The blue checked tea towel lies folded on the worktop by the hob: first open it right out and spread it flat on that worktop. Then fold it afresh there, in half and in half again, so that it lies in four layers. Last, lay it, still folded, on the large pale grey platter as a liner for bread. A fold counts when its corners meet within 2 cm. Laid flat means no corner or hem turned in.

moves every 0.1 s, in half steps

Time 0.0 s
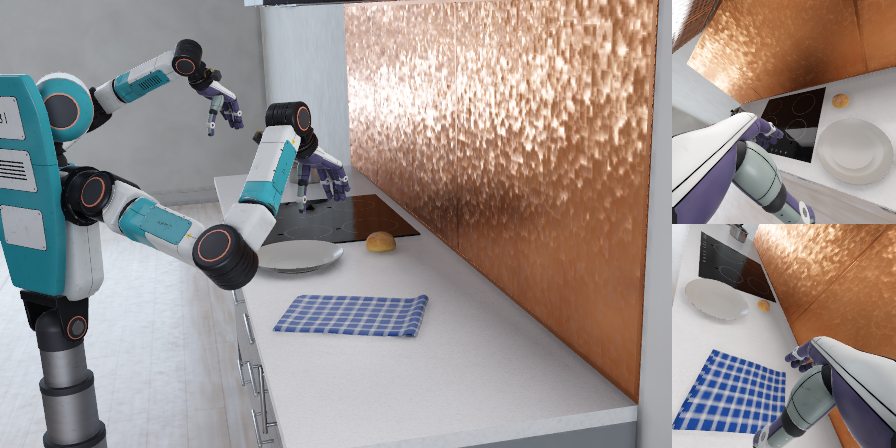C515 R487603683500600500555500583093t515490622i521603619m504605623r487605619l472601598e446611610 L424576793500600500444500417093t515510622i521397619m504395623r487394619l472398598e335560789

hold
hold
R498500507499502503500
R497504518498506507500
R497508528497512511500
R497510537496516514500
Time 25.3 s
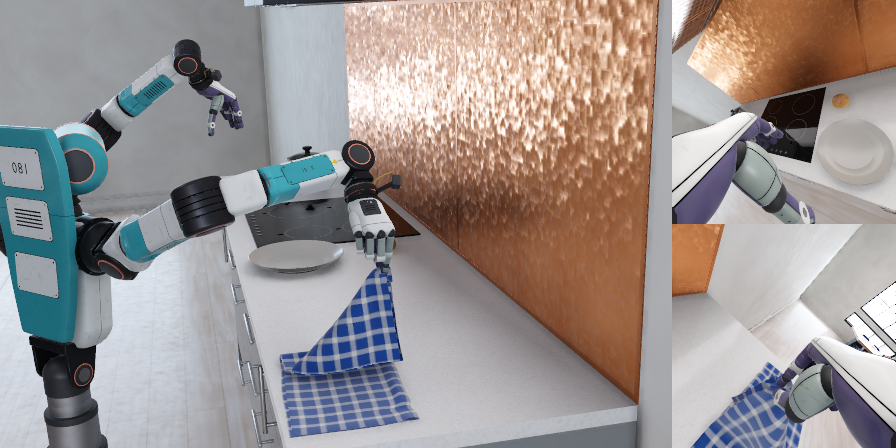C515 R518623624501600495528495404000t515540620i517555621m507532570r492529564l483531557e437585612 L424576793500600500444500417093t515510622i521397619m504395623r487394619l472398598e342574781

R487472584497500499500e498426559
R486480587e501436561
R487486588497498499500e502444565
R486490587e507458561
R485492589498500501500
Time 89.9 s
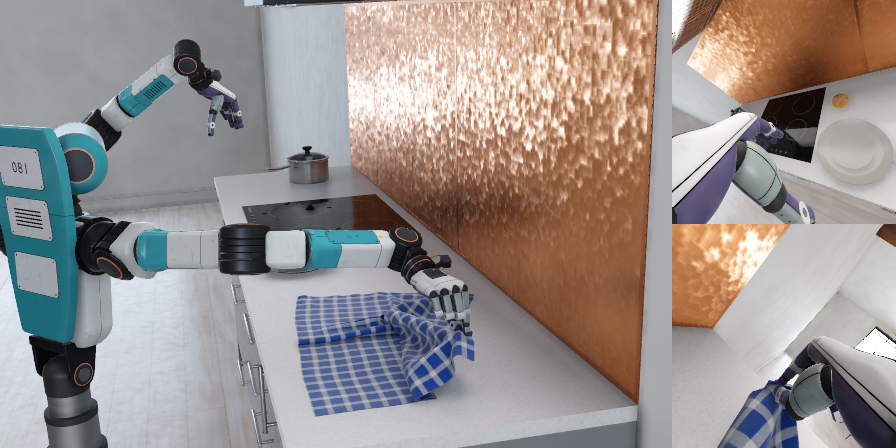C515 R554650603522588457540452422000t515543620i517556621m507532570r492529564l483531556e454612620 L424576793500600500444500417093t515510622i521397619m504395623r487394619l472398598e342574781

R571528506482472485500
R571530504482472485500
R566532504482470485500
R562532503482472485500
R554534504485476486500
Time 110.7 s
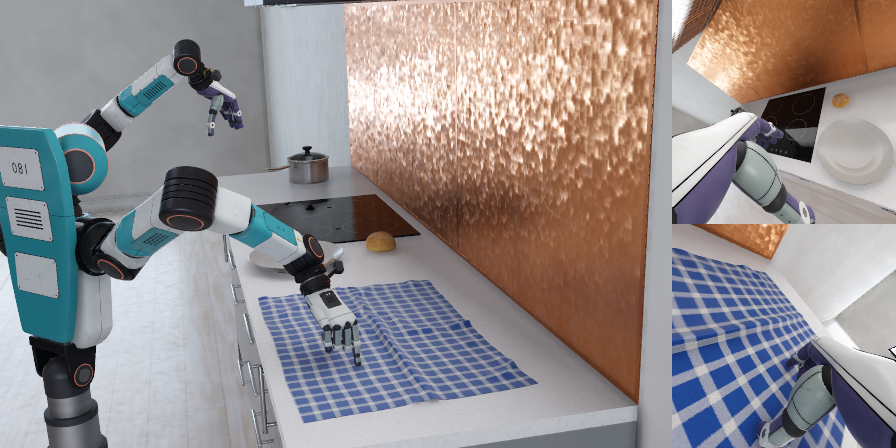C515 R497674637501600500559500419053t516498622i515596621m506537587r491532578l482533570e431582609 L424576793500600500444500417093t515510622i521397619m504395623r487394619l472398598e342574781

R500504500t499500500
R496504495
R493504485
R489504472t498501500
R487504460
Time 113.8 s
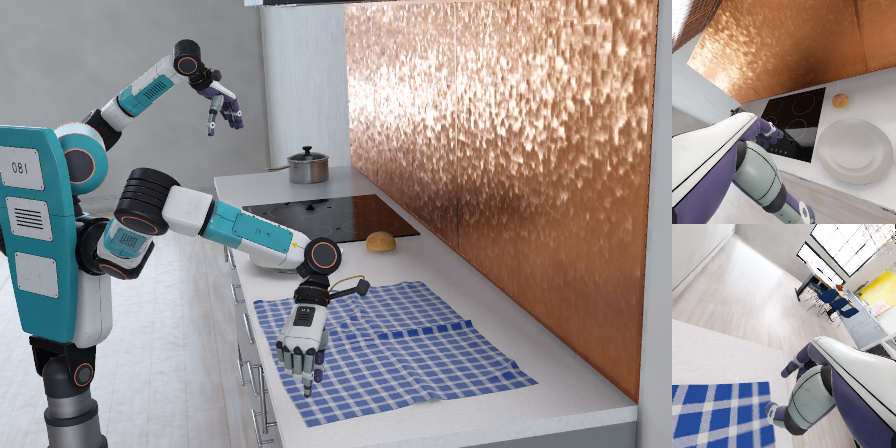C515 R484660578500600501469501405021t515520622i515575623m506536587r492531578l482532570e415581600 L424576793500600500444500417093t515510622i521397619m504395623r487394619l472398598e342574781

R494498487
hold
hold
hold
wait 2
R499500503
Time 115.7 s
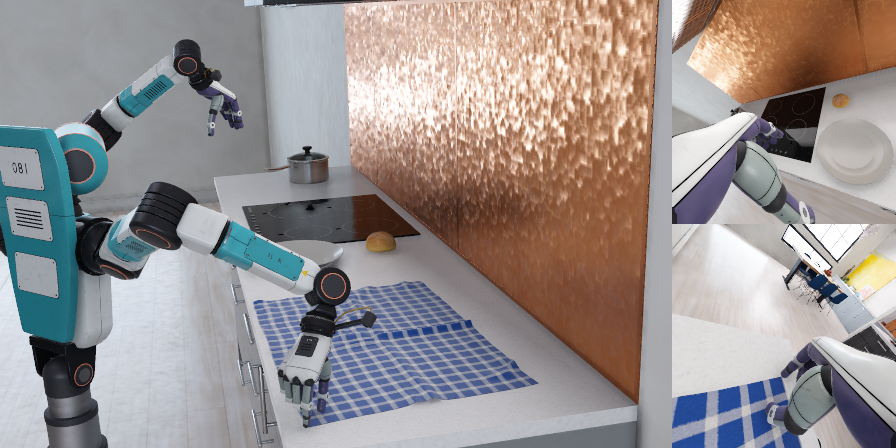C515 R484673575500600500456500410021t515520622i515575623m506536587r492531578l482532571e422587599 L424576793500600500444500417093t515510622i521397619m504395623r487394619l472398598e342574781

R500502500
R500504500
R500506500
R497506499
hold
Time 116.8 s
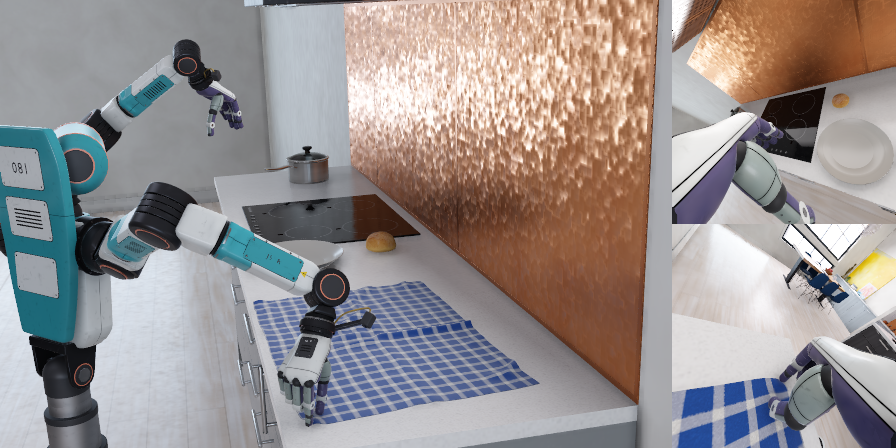C515 R484674575501600501456501410007t515529621i515565623m506536587r492531578l482532570e422587599 L424576793500600500444500417093t515510622i521397619m504395623r487394619l472398598e342574781

Rt504529488i505471490m500498496r500499496l502499496
Rt503522491i504479492m500498496r500499496l502499496
Rt501515495i502486495m500498496r500499496l502499496
Rt501509498i502492497m500499496r500499496l501499496
R497502499t500507499i501493498m501499496r500499496l501499496
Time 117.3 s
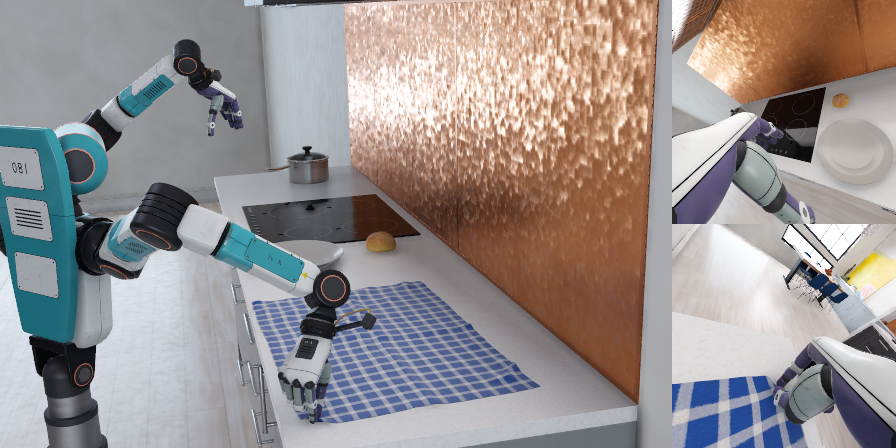C515 R484675575501600501456501410000t516541619i517555621m506533580r492529573l484530563e422588599 L424576793500600500444500417093t515510622i521397619m504395623r487394619l472398598e342574781

Rt501508498i502491497m501499496r500499496
Rt502517494i503482493m500499496r500499496l500501499
R500504500501498502500t503526487i505473487m500499496r500499496l500501499
Rt503526487i505474487m500499496r500500496l500501499
Rt504526487i505474487m500499496r500500496l500501498
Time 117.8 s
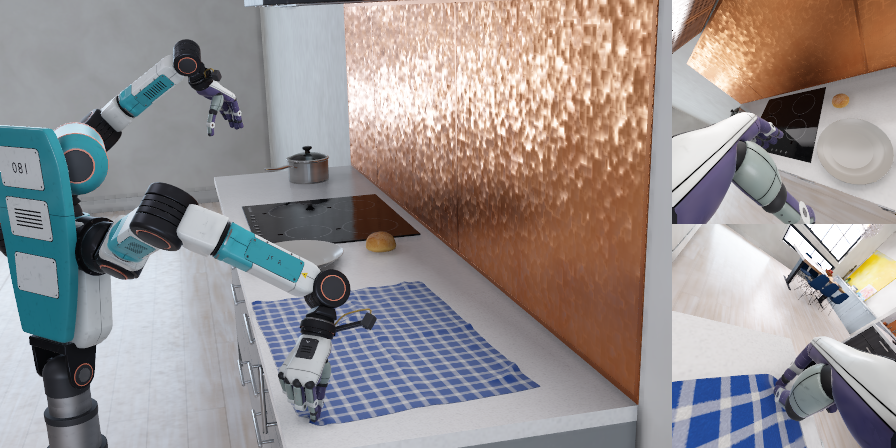C515 R484674575500600501457501410000t515543619i518552620m507533576r492528568l483530560e422588599 L424576793500600500444500417093t515510622i521397619m504395623r487394619l472398598e342574781

Ri505474486m500499496
Rt504528486i505473485m500500496r500500497l501500498
Rr500500497
Ri505472485
R498502501t505527485r499501498
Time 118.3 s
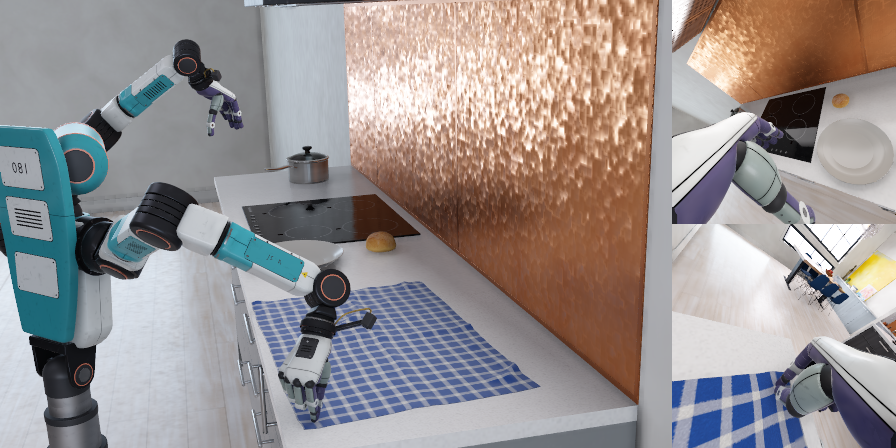C515 R484674575500600501457501410000t514545620i518553620m507533571r493528564l483531556e422588599 L424576793500600500444500417093t515510622i521397619m504395623r487394619l472398598e342574781

R497484505501498502500
R496472508t505528484
Ri505472484l500500501
R498494501
hold
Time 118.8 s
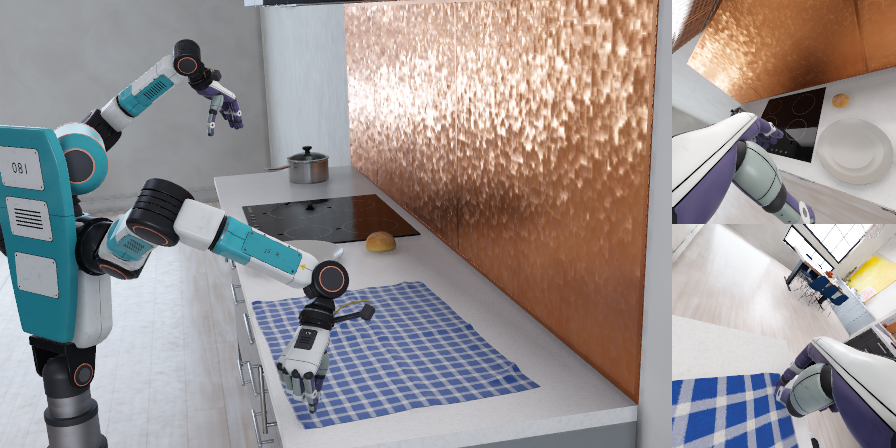C515 R483671576500600501458501409000t513545620i518552620m506533571r492529564l483531556e421586599 L424576793500600500444500417093t515510622i521397619m504395623r487394619l472398598e342574781

Rt505526486i505474486r500500499
Rt503510493i502488494m500500503r500500503l501500503
R500498500500502500500t501486501i499512502m500502510r500501506l500501509
R500500500t501474502i498525503m500503513r499502512l500502512
Rt500474502
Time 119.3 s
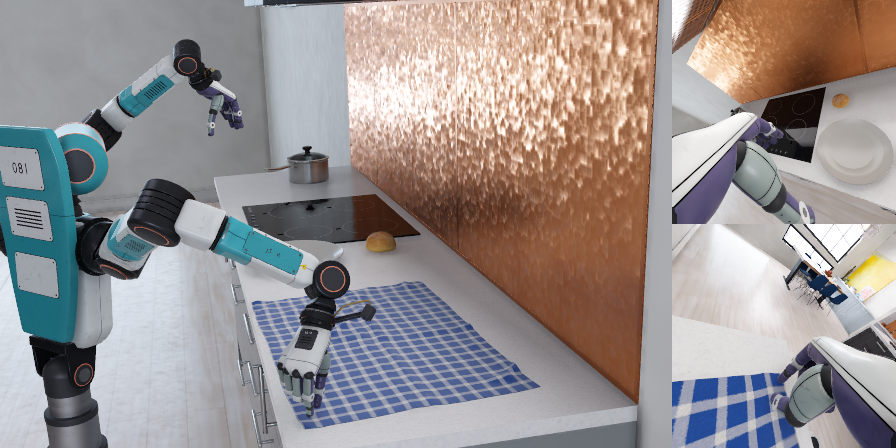C515 R484671576500600501457501410001t515533621i517564622m506534580r492530572l482531564e421586599 L424576793500600500444500417093t515510622i521397619m504395623r487394619l472398598e342574781

R500498500t500484501m500502507r499501506l500501506
R500498500499502498500t500494500m500501503r500501502l500501503
Rt500499500i499501500
R500498500i499500500
R501498502500502500500
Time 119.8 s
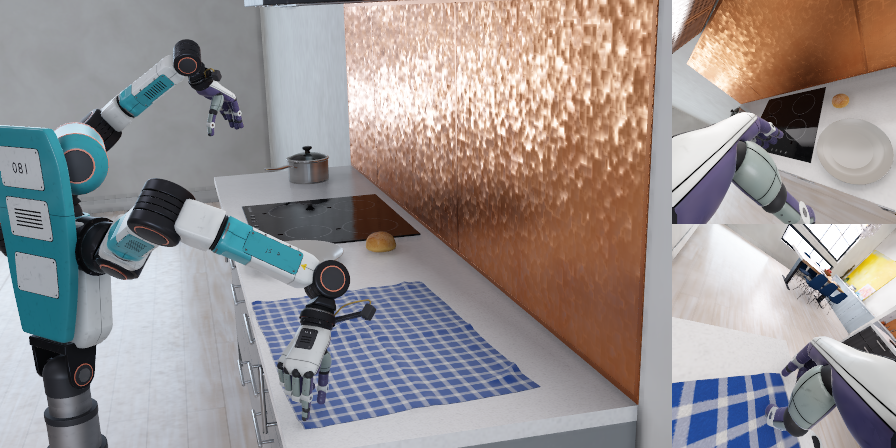C515 R484670576500600501456501410024t514518622i515578623m506536586r491532578l482532570e421586599 L424576793500600500444500417093t515510622i521397619m504395623r487394619l472398598e342574781

Ri500499500
Ri500499500l500500501
Rt501501500
R500498500500502500500
hold
hold
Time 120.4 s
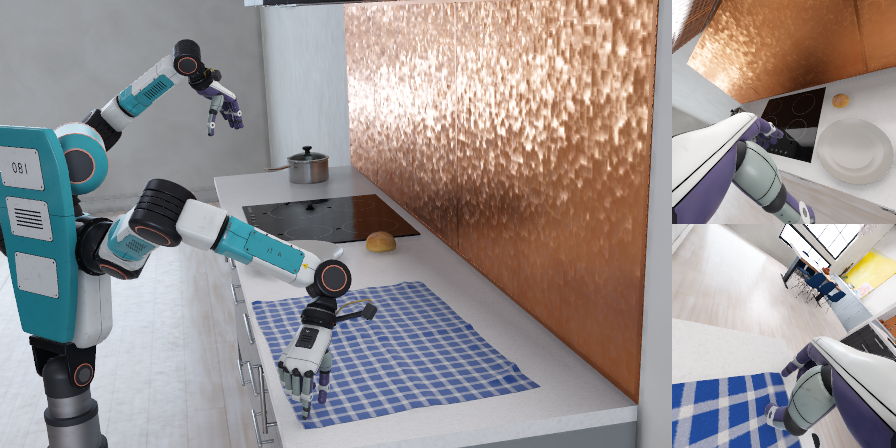C515 R484670576500600501454501411023t515518622i515577623m506536586r491532578l482532570e421586600 L424576793500600500444500417093t515510622i521397619m504395623r487394619l472398598e342574781

R500498500500502500500
hold
R500504500
R500516500
R500522500
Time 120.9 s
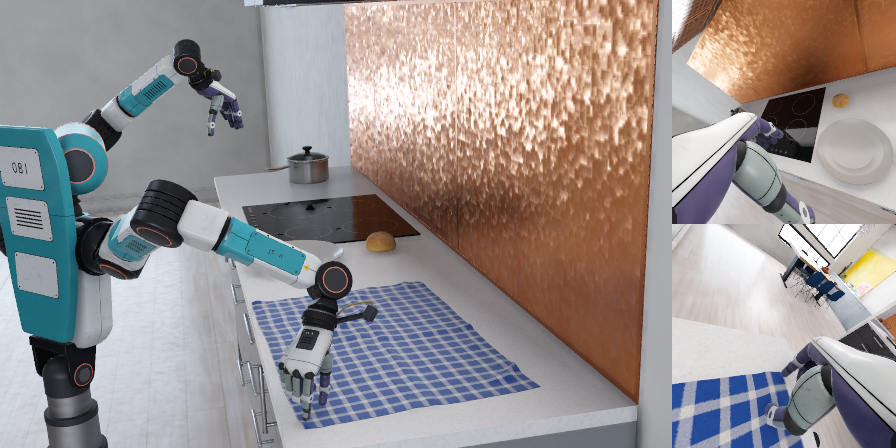C515 R484672577500600501454501411023t515519622i515577623m506536586r491532578l482532570e422587600 L424576793500600500444500417093t515510622i521397619m504395623r487394619l472398598e342574781

R500514500
hold
hold
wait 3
R499500498
R500504500
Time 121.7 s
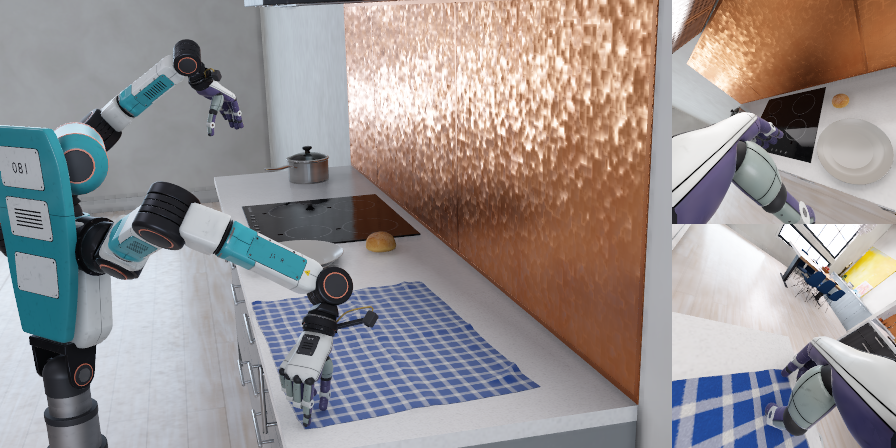C515 R484674576500600501454501411023t515519622i515577623m506536586r491532578l482532570e423587600 L424576793500600500444500417093t515510622i521397619m504395623r487394619l472398598e342574781

hold
R498502501i500505500
R500504500t501511498i501493500m500499498r500499497l501500499
R500506500t502522494i502481498m500498496r500499496l502499496
Rt502529490i503470494m500498496r500499496
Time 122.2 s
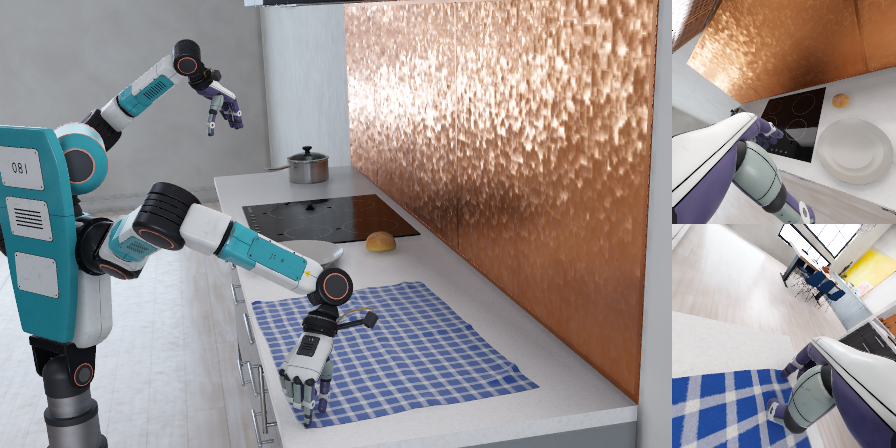C515 R484674577500600501454501411016t516524621i516575623m507536585r491531577l482532570e423588600 L424576793500600500444500417093t515510622i521397619m504395623r487394619l472398598e342574781

Rt503529489i504469490m500498496r500499496l502499496
Rt502517494m500498496r500499496l501499496
Rt498484507i498515503m500502505r500501503l499501505
R499502498t498485507i498512503
R499504498i498511503
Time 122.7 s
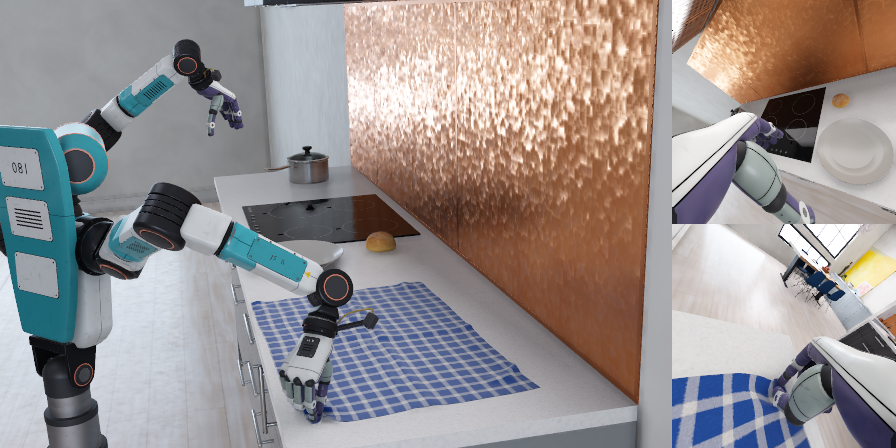C515 R484674576500600500454501411000t516537619i517560621m507535585r492531577l482531569e423588600 L424576793500600500444500417093t515510622i521397619m504395623r487394619l472398598e342574781

hold
Ri499503501
Rt500507499i500497499m500500498r500499499l501500499
Rt501516496i502488497m500498496r500499496l502499496
Rt501512497i501492498m500498496
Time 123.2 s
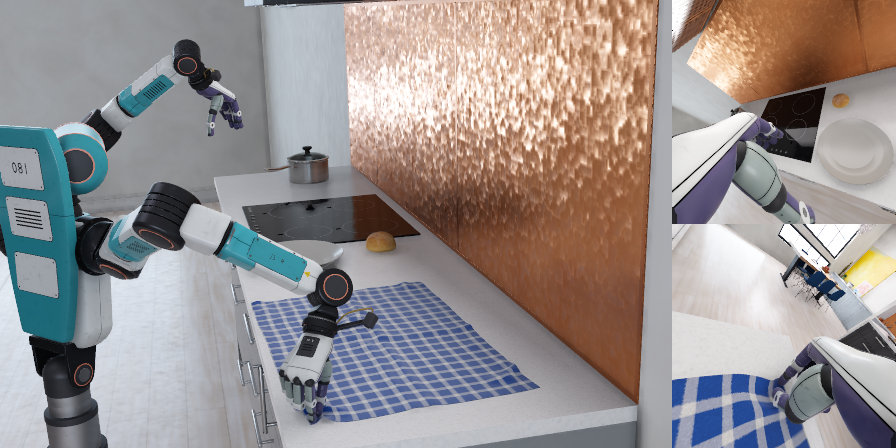C515 R484674576500600501454501411000t516542619i516558621m507536585r492531577l482531569e423588600 L424576793500600500444500417093t515510622i521397619m504395623r487394619l472398598e342574781

Rt500503500i500499500m500498496r500499496l502499496
Rt499502500m500498496r500499496l502500496
Rt499501501i500502500m500498496r500499496l501500496
Rm500498496r500499496
Rt499502501m500498496l500501500
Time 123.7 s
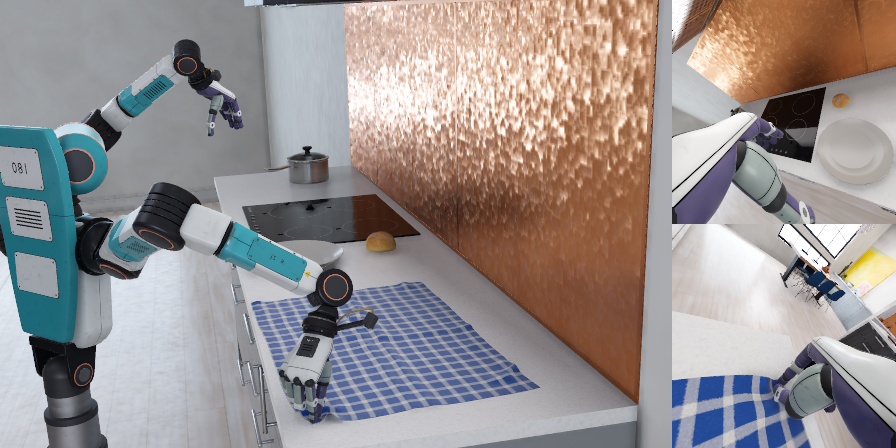C515 R484674576501600500454501411000t517544619i517557621m506535582r492530571l483531562e423588600 L424576793500600500444500417093t515510622i521397619m504395623r487394619l472398598e342574781

R500506500502500499500t500510497i501491497l500501502
Rt502520491i504480492m501499496r500500498l500500501
Rt503526486i505473488r500500496l501500498
Rm501499496r500499496l501500497
Rm500499496r500499496l501500497
Rt503527486i505473487r500500496l500500498
Rt503527485m500499496l500500498
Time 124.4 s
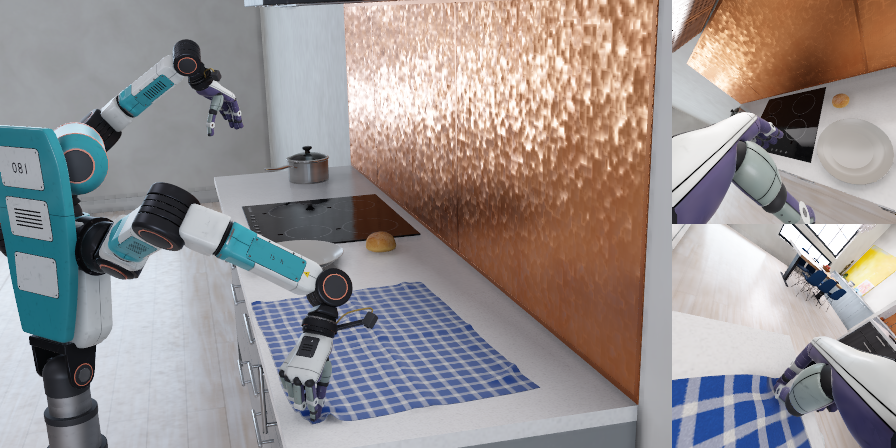C515 R484674577501600501454502411000t517547620i517555621m506536580r492529566l483531558e423588600 L424576793500600500444500417093t515510622i521397619m504395623r487394619l472398598e342574781

Rm500499496r500500497
Rt503527484i505472486m501499496
R497490505m501499496r499500498
R497468509499498503500t503527485m501499496
R497452511499496503500m500499496
R496446514500496500500t503527484
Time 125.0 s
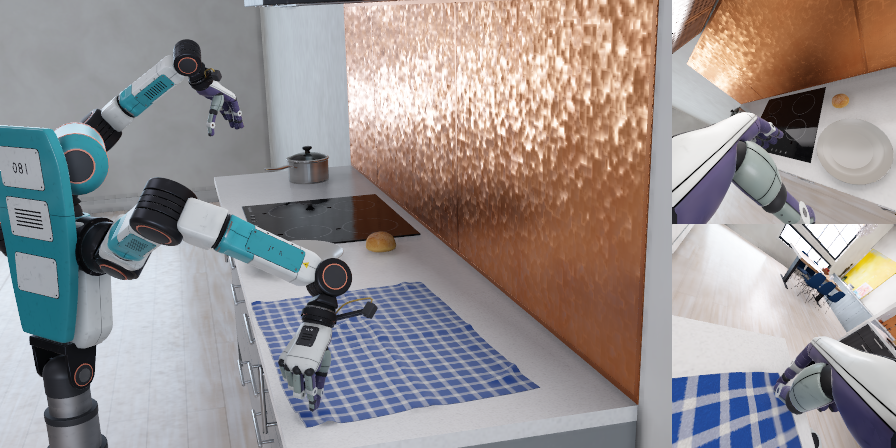C515 R484668578500600501455501411000t516547621i517556621m507536577r492529564l483531557e421585600 L424576793500600500444500417093t515510622i521397619m504395623r487394619l472398598e342574781

R496452514500496500500
R498474507m500499497
hold
Rm501499498
Rt503525484i505473486
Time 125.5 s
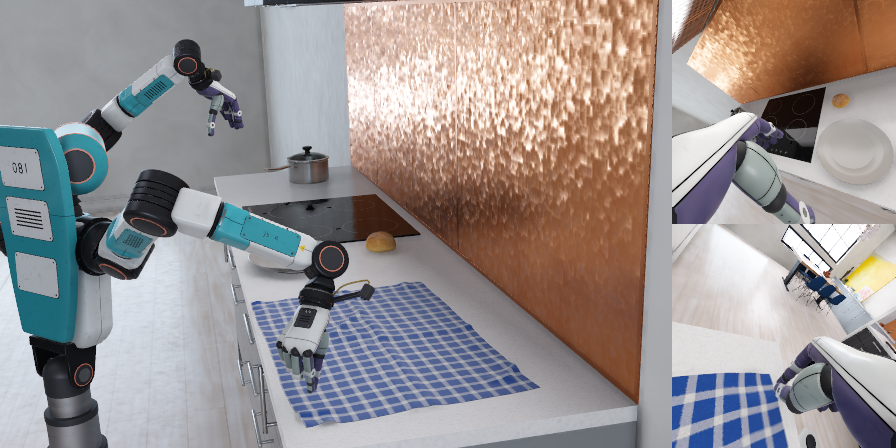C515 R484662580500600501456500410000t516547621i517556621m506535574r492529564l483531557e419582601 L424576793500600500444500417093t515510622i521397619m504395623r487394619l472398598e342574781

R500500500t502512491i503484493m500499501r500500502l500500502
R502504499t500488500i500506501m500500507r500499506l500501509
R501506497t499472502i498521502m500500510r500501509
R501506497500502500500t498471503i497524503l500501510
R502506499t499479501i498516501m500501506r500501504
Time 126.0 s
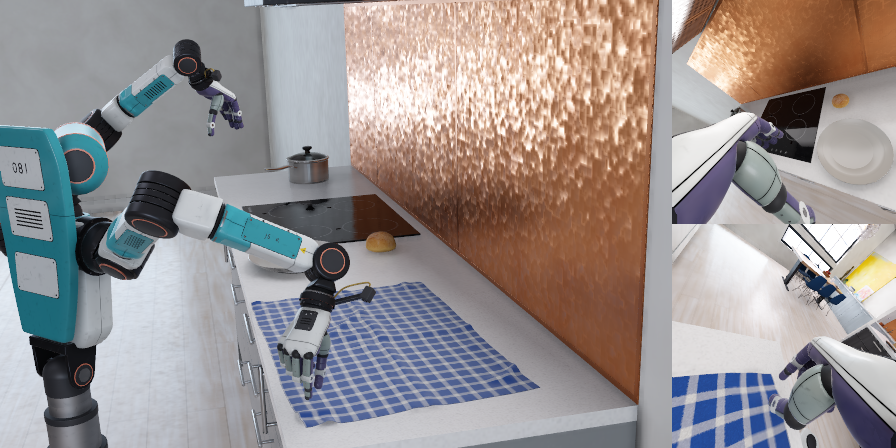C515 R484663580500600501456501410015t515525622i517574623m507535583r492529573l482531566e420582601 L424576793500600500444500417093t515510622i521397619m504395623r487394619l472398598e342574781

R502506499t499491500r500501503
R501506497i499500500r499501502l500501502
R501506497498502501500t499500500r499501502l500501502
R502504499t500501500
R502504499r500501501
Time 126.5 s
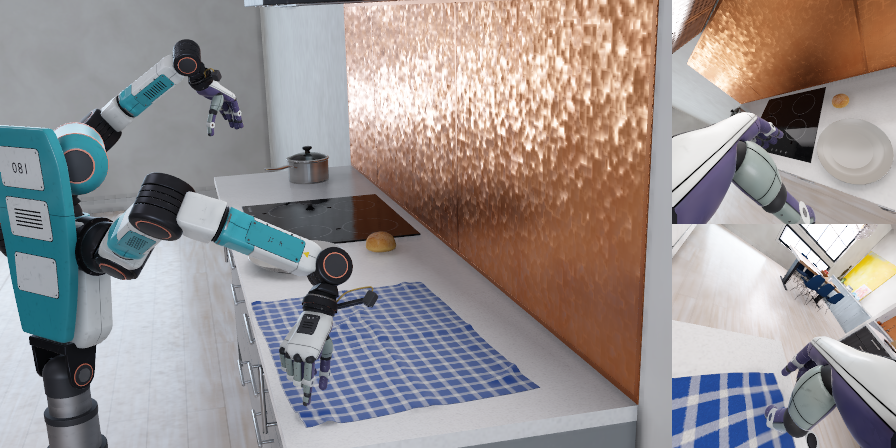C515 R485665580500600500455500411026t514517622i515578623m507536586r491531578l481532570e421583601 L424576793500600500444500417093t515510622i521397619m504395623r487394619l472398598e342574781

R499506498i500499500
R499506498
R502506499500502500500
R502506499
R502506499
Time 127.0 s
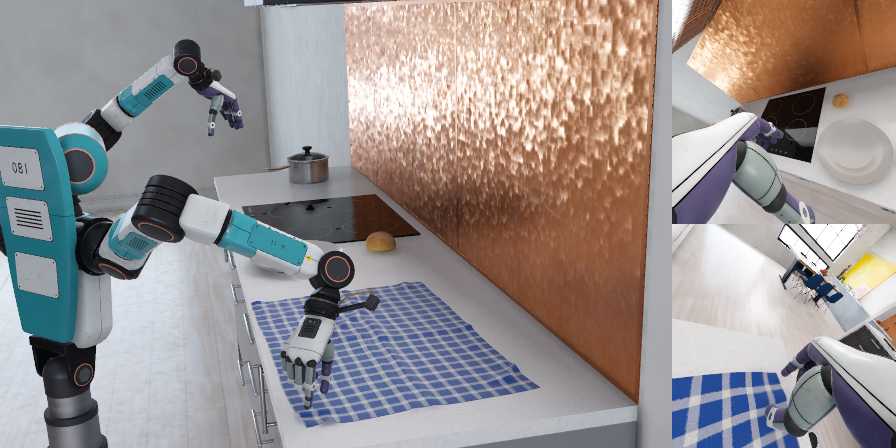C515 R485667579499600500454500411024t515517622i515577623m507536586r491531578l481532570e422584601 L424576793500600500444500417093t515510622i521397619m504395623r487394619l472398598e342574781

R502506499
R502506499
R501510497499502498500
R501522497
R500532500
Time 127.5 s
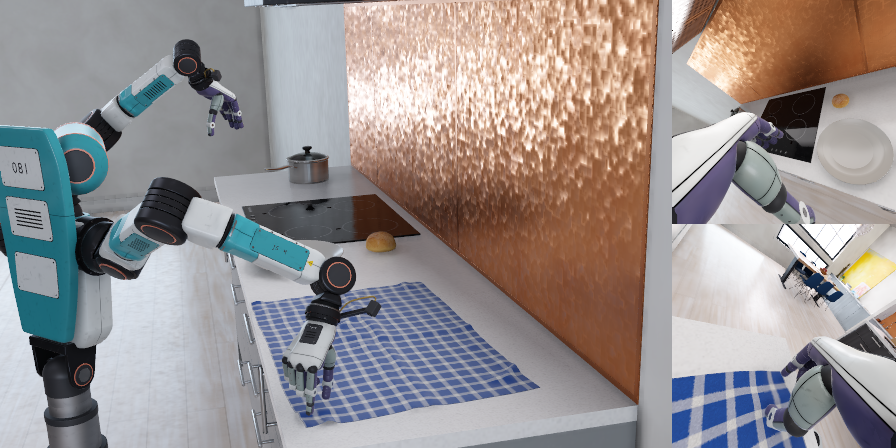C515 R486670579500600500453500412024t515517622i515577623m507536586r491531578l481532570e424586601 L424576793500600500444500417093t515510622i521397619m504395623r487394619l472398598e342574781

R500522500
R500506500
hold
hold
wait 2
R497502499
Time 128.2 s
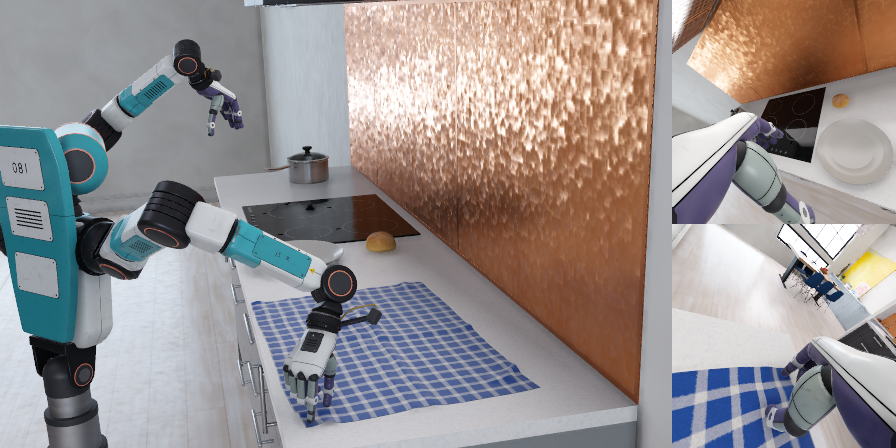C515 R486673579500600500453500412024t515517622i515577623m507536586r491531578l481532570e425587601 L424576793500600500444500417093t515510622i521397619m504395623r487394619l472398598e342574781

R497504499
R500506500
R500508500t501505500i500501500r500500499
Rt502517496i501488499m500499497r500499496l501499497
Rt503528492i502475496m500498496l502499496
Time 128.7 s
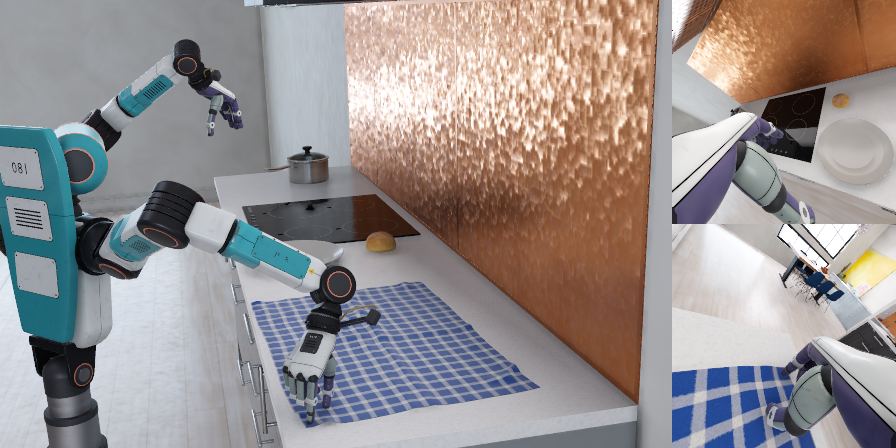C515 R486674579501600500453500412023t515519621i515578623m507536586r491531578l481532570e425587601 L424576793500600500444500417093t515510622i521397619m504395623r487394619l472398598e342574781

R500506500t503533489i503467491m500498496r500499496
Rt501515497i502484496m500498496r500499496l502500496
Rt499501502i501500500m500498496r500499496l502500496
Rt499497503i500503501m500499496r500499496l501499496
Rt499495503i499505501m500499496r500499496l501499496
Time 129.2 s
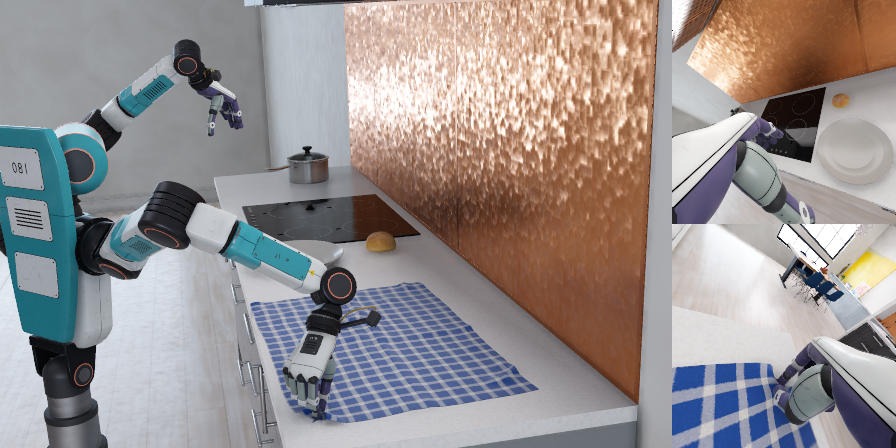C515 R486674579500600499453500412000t516541618i517557621m507533579r492530572l483531563e425588601 L424576793500600500444500417093t515510622i521397619m504395623r487394619l472398598e342574781

Rt499495503i499506502m500499496r500499496
Rm500500497r500500496l500501499
Rt499497502i499505501m500501499r500501498l500501502
Rt499500501i499501500m500501502r500501501l500501504
Rm500501504r500501503l500500505
Rt500499501m500501505r500500503l500500505
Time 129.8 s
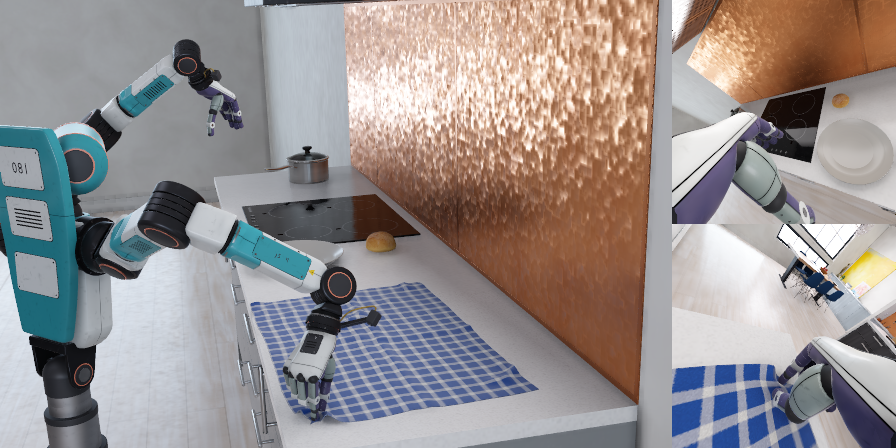C515 R486674579500600499453500412000t516539620i516562622m507533578r492530571l483531563e425588601 L424576793500600500444500417093t515510622i521397619m504395623r487394619l472398598e342574781

Rt500505499i501493499m500501504r500500502
Rt502515494i503483495m500500501r500500499l500500501
Rt503524488i505474490m500499496r500499496l501500498
Rt503526487i505473488l501500496
Rm500499496r500499496
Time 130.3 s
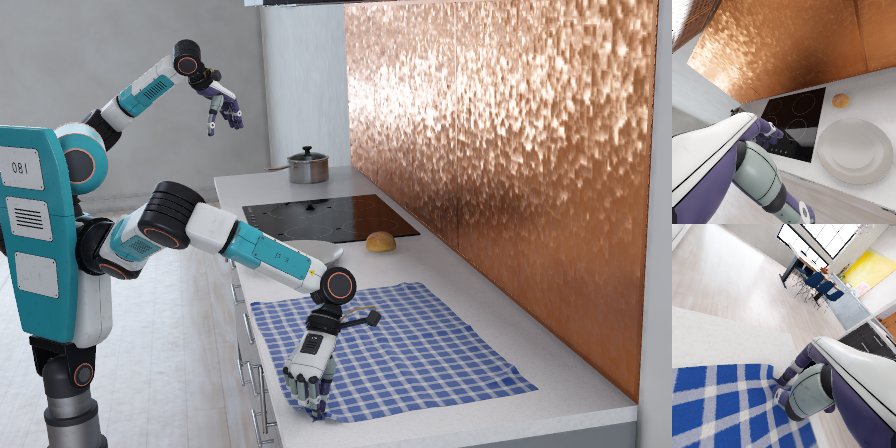C515 R486674579500600499453500412000t516543619i517557621m507534578r492529570l483531563e425588601 L424576793500600500444500417093t515510622i521397619m504395623r487394619l472398598e342574781

Rm500499496r500499496l501500497
Rt503526486i505472487m500499496r500499496l501500497
Rm500499496r500500496l501500497
Rm500499496
Rm500499496r499500497
Rr499500497
hold
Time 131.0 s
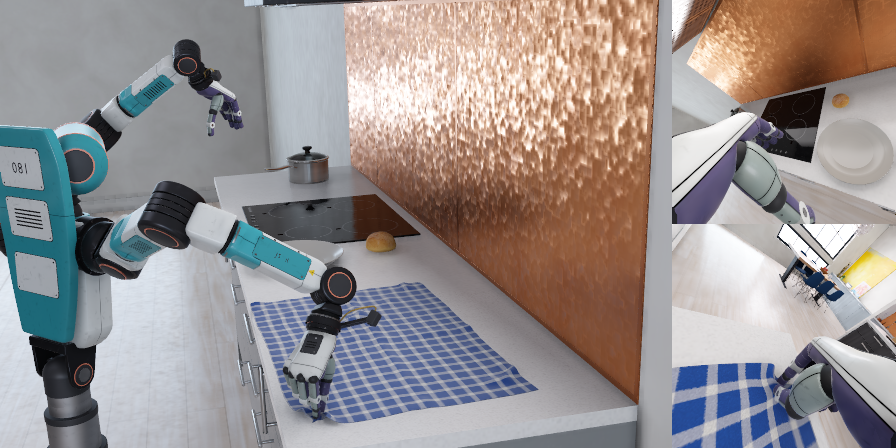C515 R486674579500600499453500412000t516544620i517558622m507532571r492528564l483531557e425588601 L424576793500600500444500417093t515510622i521397619m504395623r487394619l472398598e342574781

R500500500
R499482504501498502500
R497462509501496502500i505471487
R495448512500496500500
R495446512500496500500
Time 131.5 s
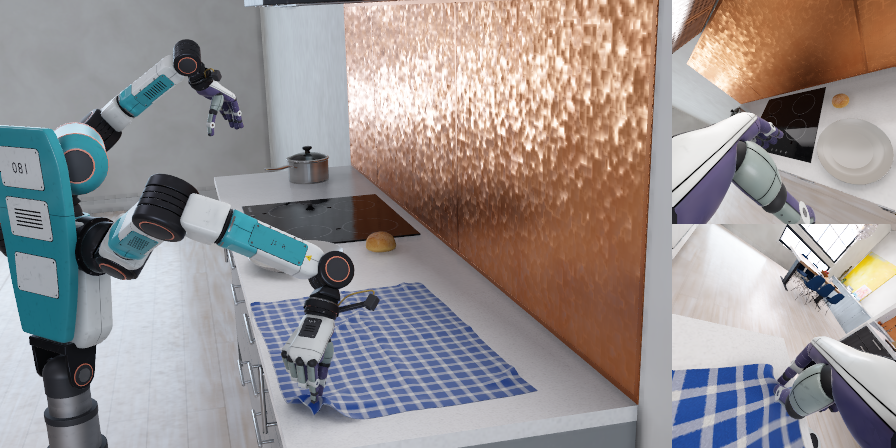C515 R485666581500600500456500410000t516544620i516558622m507532570r492528564l483531557e423584601 L424576793500600500444500417093t515510622i521397619m504395623r487394619l472398598e342574781

R496448514500496500500t504526486
R496446520501496502500
R491438537499490503500i506470486
R486430553498482501500
R482424562498478501500
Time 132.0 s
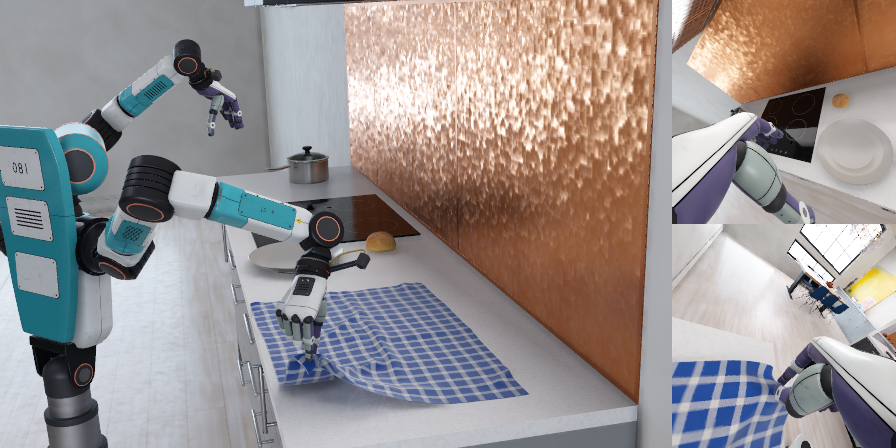C515 R483649591499600498465498406000t516545620i516559622m507532570r492528564l483531557e416576603 L424576793500600500444500417093t515510622i521397619m504395623r487394619l472398598e342574781

R482426569498478501500
R481436578498476501500
R479444585496474501500
R478450587496472501500
R477456592498472501500e489496499
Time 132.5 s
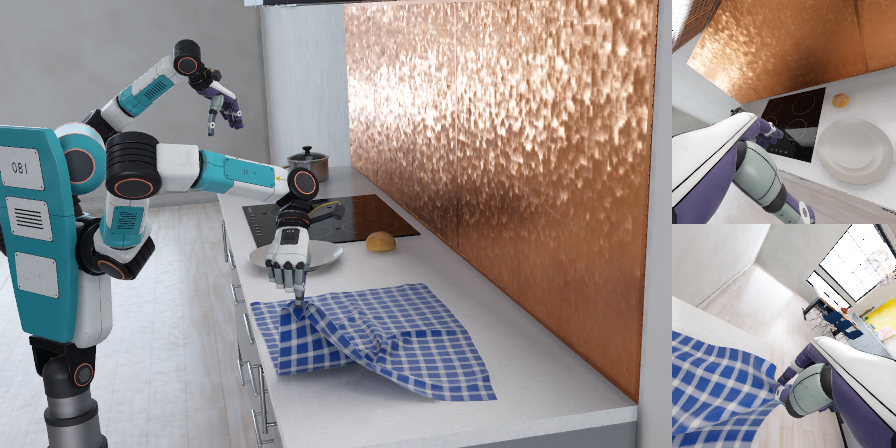C515 R477632614500600494489494401000t516545620i516559622m507532570r492528564l483531557e409566608 L424576793500600500444500417093t515510622i521397619m504395623r487394619l472398598e342574781

R476462594498472501500e501512489
R476468594496470501500e506502500
R475478597496468501500
R474486601498468501500
R476488600498468501500
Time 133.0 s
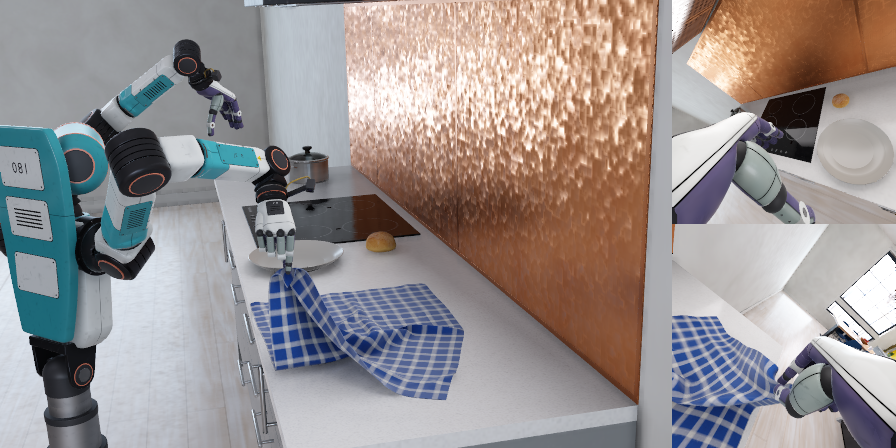C515 R471625640502599490519490402000t516545620i516559622m507532570r492528564l483531557e410565610 L424576793500600500444500417093t515510622i521397619m504395623r487394619l472398598e342574781

R476492600498468501500
R474500603498470501500
R474508603498470501500
R474514601497468499500
R473520599499468498500
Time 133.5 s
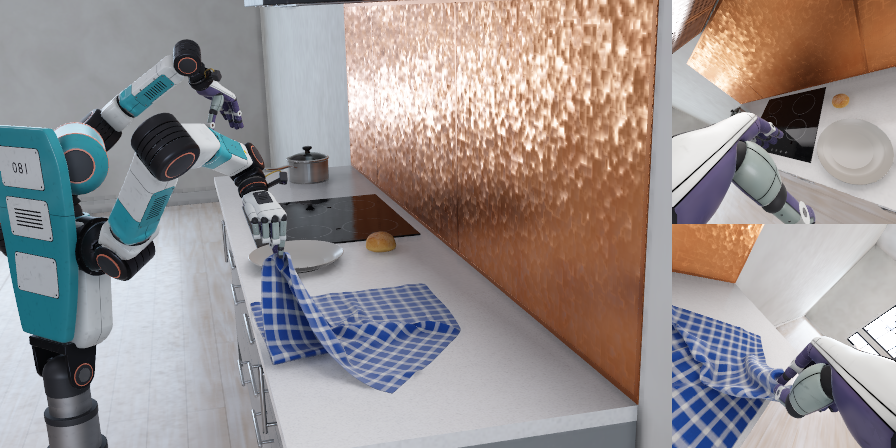C515 R464627668507599487546485413000t516545620i516559622m507532570r492528564l483531557e421560621 L424576793500600500444500417093t515510622i521397619m504395623r487394619l472398598e342574781

R473524599500468500500
R475528598500470500500
R476538596499470498500e555498579
R477546592499472498500e562510581
R480548582500474500500e550510583
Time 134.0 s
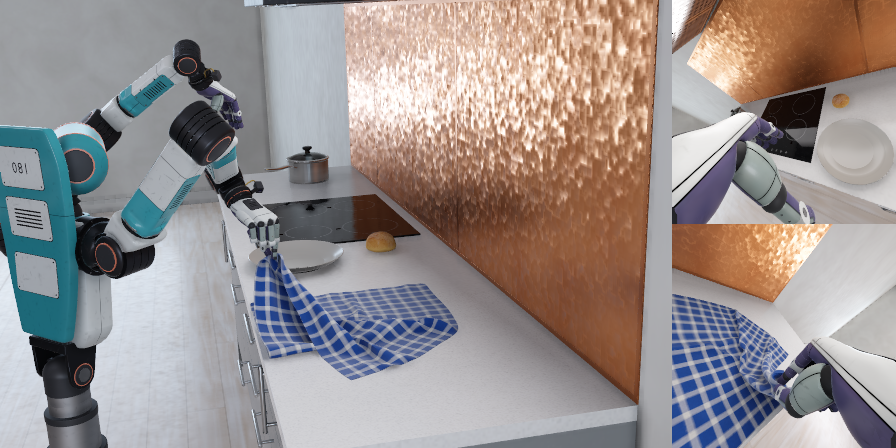C515 R458635691512598486567482428000t516545620i516559622m507532570r492528564l483531557e434558643 L424576793500600500444500417093t515510622i521397619m504395623r487394619l472398598e342574781

R481548571502476499500e547518575
R484544556502482499500e541520562
R488544542502488499500e527516557
R491542537502490499500e526520548
R490538535502488499500e531528545
